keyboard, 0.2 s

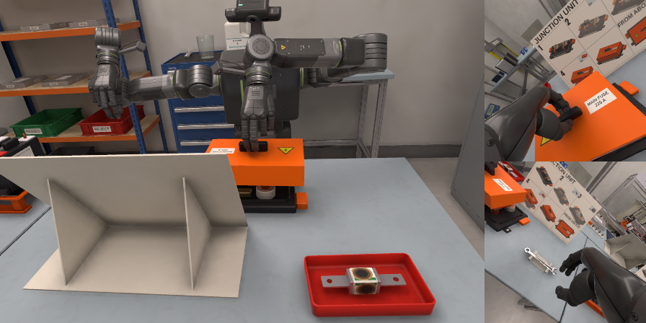R -399 276 907, 0 100 0, -1 0 -100, 28, tips 15 25 124, 24 68 126, 6 69 126, -10 40 66, -21 39 59. L 2 316 694, 0 100 -3, 12 3 99, 11, tips 15 -36 123, 23 -61 125, 6 -62 124, -11 -43 56, -22 -42 51. Base. Camera 467, -4 46 89, 100 8 0

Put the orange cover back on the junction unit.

R> w1 L> a18 f1 w7 x11
